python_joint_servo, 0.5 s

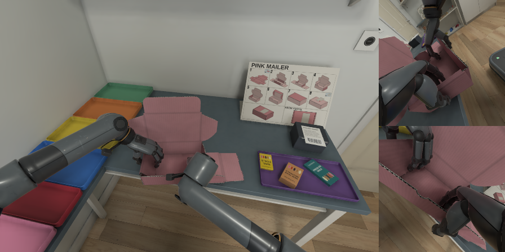R joints 26 13 -55 99 1 -80 55, 513 58 801, -5 -1 -100, 98 18 -5, 53, tips 17 13 124, 27 82 125, 6 82 124, -16 85 121. L joints 29 60 -35 98 94 -65 -54, 542 236 821, 0 0 -100, -18 98 0, 38, tips 18 -19 123, 26 -74 125, 6 -74 124, -15 -74 121. Torso joints 639. Base. Head 9 41. Camera 132 13 1402, 74 11 -66, 15 -99 0
right.servo_j([0.461, 0.226, -0.966, 1.726, 0.026, -1.404, 0.957])
right.gripper.move(0.053)
right.move_thumb(0.017, 0.013, 0.124)
right.move_index(0.027, 0.082, 0.125)
right.move_middle(0.006, 0.082, 0.124)
right.move_ring(-0.016, 0.085, 0.121)
left.servo_j([0.500, 1.046, -0.608, 1.709, 1.649, -1.142, -0.951])
left.gripper.move(0.038)
left.move_thumb(0.018, -0.019, 0.123)
left.move_index(0.026, -0.074, 0.125)
left.move_middle(0.006, -0.074, 0.124)
left.move_ring(-0.015, -0.074, 0.121)
torso.move(0.639)
base.move(0.000, 0.000, 0.000)
head.move(0.150, 0.720)

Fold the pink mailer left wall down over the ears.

right.servo_j([0.614, 0.208, -0.929, 1.630, 0.318, -1.545, 0.920])
right.gripper.move(0.062)
right.move_thumb(0.017, 0.009, 0.124)
right.move_index(0.027, 0.087, 0.125)
right.move_middle(0.006, 0.087, 0.124)
left.servo_j([0.504, 1.044, -0.609, 1.706, 1.648, -1.144, -0.949])
left.gripper.move(0.035)
left.move_thumb(0.018, -0.022, 0.124)
left.move_index(0.026, -0.073, 0.124)
left.move_middle(0.006, -0.074, 0.125)
head.move(0.151, 0.720)
